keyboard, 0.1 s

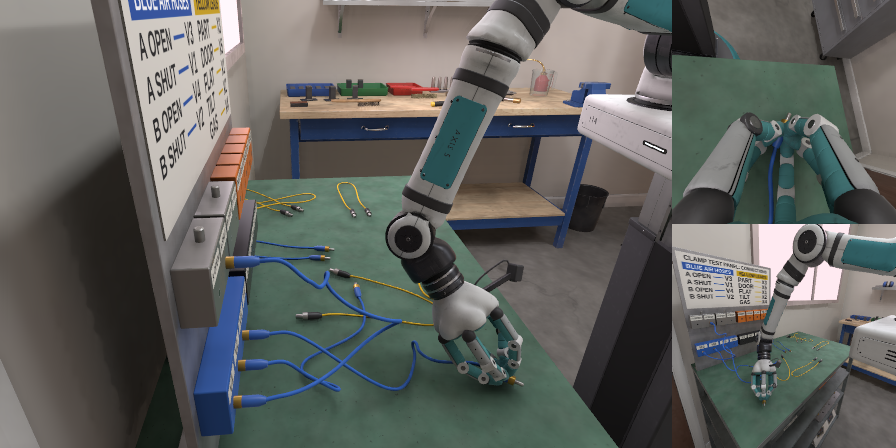R 258 492 491, 56 74 -36, -71 21 -67, 4, tips 0 -9 143, 8 -3 142, 4 6 142, -4 13 145, -10 -8 144. Base. Camera 520, 0 45 90, 100 -1 0

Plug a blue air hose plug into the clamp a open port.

> r13 z13
